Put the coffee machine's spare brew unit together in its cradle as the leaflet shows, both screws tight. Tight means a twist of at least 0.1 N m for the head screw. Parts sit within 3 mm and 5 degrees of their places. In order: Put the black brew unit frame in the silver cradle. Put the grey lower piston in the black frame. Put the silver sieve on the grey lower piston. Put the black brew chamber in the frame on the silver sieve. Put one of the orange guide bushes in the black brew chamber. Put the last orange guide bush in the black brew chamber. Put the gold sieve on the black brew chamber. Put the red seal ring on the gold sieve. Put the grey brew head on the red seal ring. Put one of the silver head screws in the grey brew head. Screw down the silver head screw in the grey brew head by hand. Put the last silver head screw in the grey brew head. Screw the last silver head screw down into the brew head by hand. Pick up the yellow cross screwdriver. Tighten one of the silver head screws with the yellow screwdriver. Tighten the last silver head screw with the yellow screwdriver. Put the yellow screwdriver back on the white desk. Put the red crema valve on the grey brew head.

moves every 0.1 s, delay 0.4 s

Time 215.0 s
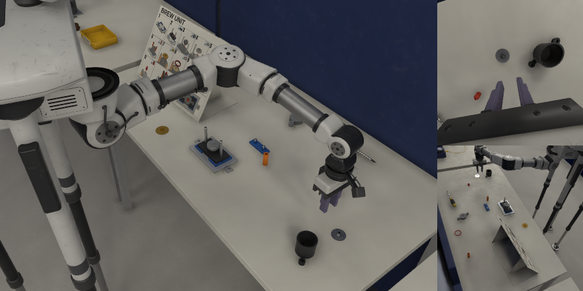C542 R576730440499600500419499441028e505652497

R502509500
R501506500
R500504500
hold
hold
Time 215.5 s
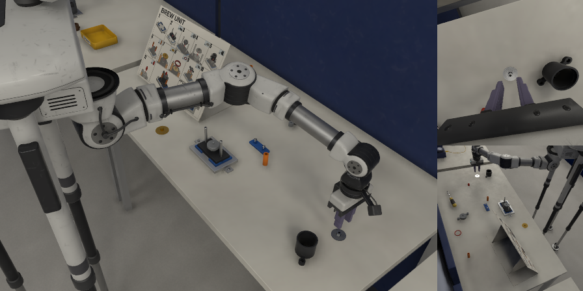C542 R583737434500600500419500441028e512658485

hold
R500509501
R499517501
R498522500
R499518500
R499514500
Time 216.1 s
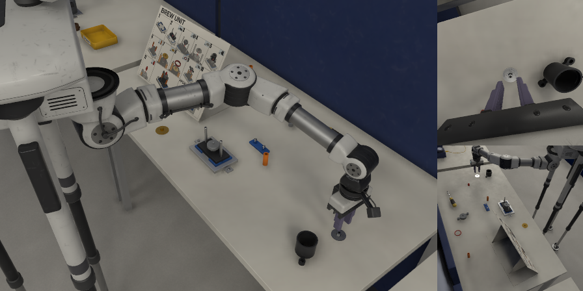C542 R583738434500600500419500441028e512659485

R500510500
R500507500
R500504500
hold
hold
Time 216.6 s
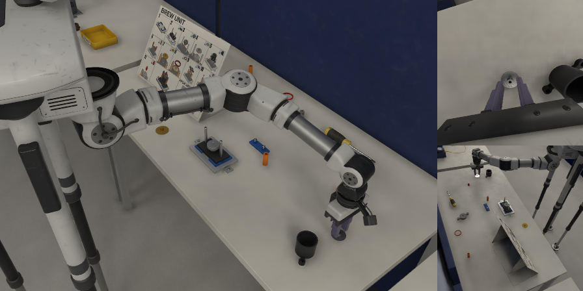C542 R583747434500600500419500441028e512664484

R500500500500500500472
hold
hold
hold
hold
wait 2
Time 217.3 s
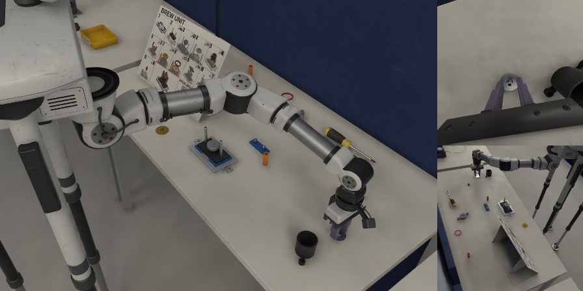C542 R583749434500600500419500441028e512665484

hold
R500493501
R499485501
R497476503
R492472506
R484467514
R475466523
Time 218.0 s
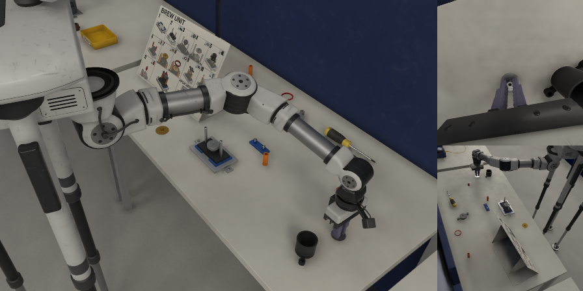C542 R583748434500600500419500442012e512665484

R465467534
R456472541
R450479545
R448485547
R447490549
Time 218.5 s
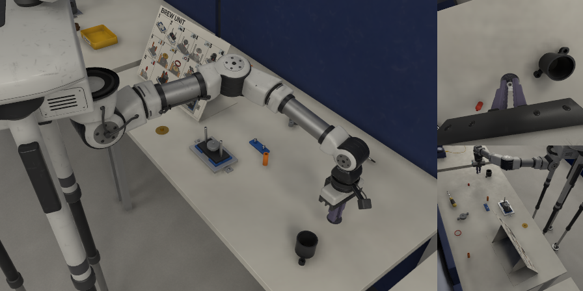C542 R577734439501600500419501441012e507655494

R446492550
R446491550
R447491549
R448491549
R447492548
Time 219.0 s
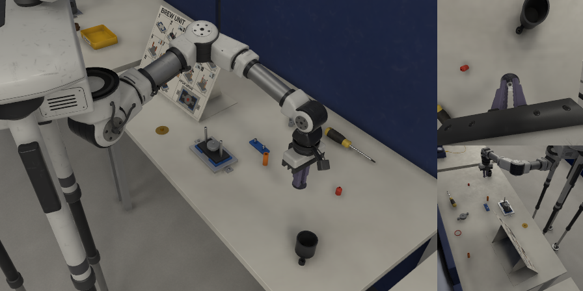C542 R554723461501600500419501441012e485644518

R447492549
R447492548
R447496548
R448502546
R454512539
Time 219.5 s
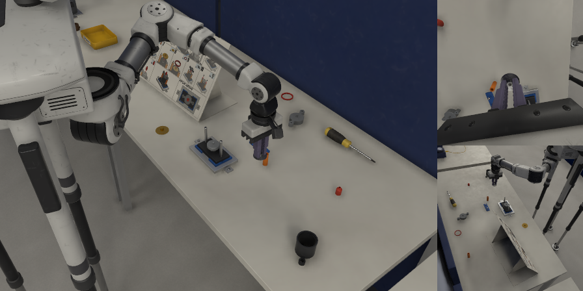C542 R528719486501600500419501441012e454638534

R463520531
R476525521e474515500
R487524513
R494520506
R498516503
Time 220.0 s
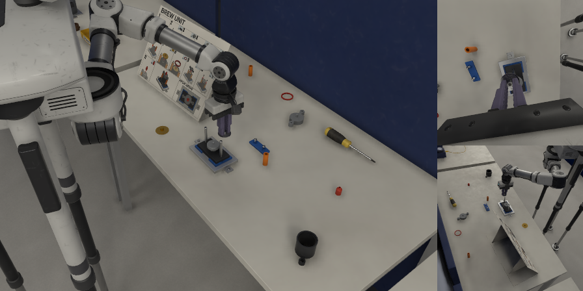C542 R502719509501600500419500441012e419636536

R500511501
R500508500
R501505500
R501503500
hold
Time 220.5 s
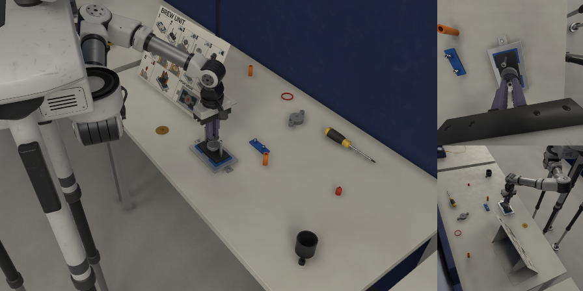C542 R495729516500600500419500442012e412642537

hold
hold
R500502500
R500503500
R501503500
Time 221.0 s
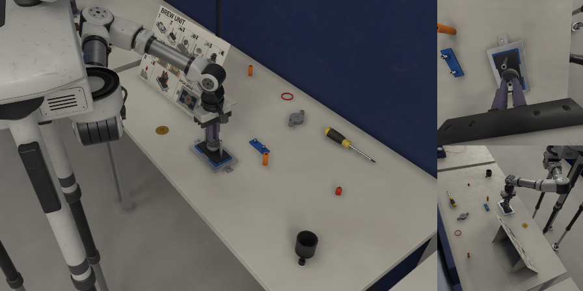C542 R495732516500600500419500441012e413643537

R501502500
hold
hold
hold
R499500500
R499500499
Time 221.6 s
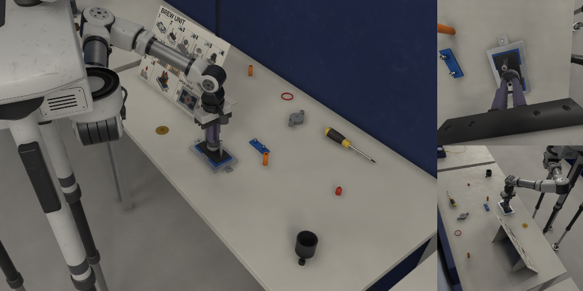C542 R496733516500600500419500441012e413644537

R500501499
R500502500
R500503500
R500503500
R500503500
R500503501
hold
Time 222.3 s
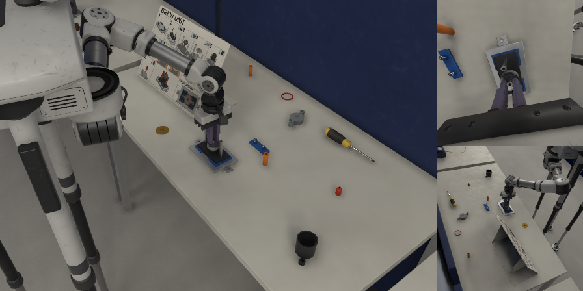C542 R495734515500600500419500441012e413644537

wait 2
R500501500
R500503500500500500514
R500502500500500500510
R500501500
hold
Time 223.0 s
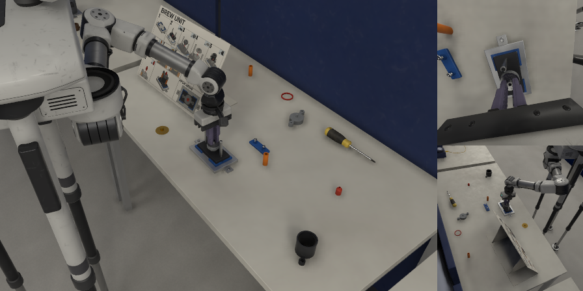C542 R496735516500600500419500441012e413645538

hold
hold
hold
hold
R500493500
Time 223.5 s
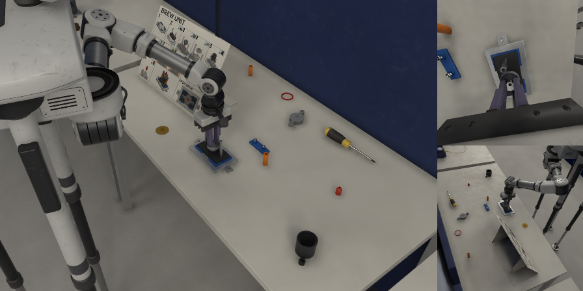C542 R496736516500600500419500442022e414645538

R500486499
R500481498500501500500
R502478496500502500500
R507474491500503500500
R513471482500505500540
R522474468500509500540
R531479455500512500540
